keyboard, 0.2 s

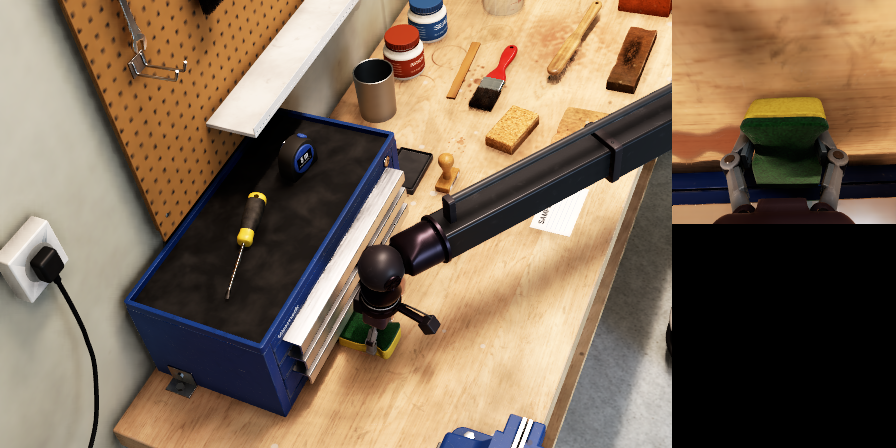R -112 1284 923, -12 99 5, -44 -1 -90, 50. Camera 1298, -11 73 68, 99 14 0

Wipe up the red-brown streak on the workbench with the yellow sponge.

> d12 f1 w25 x2
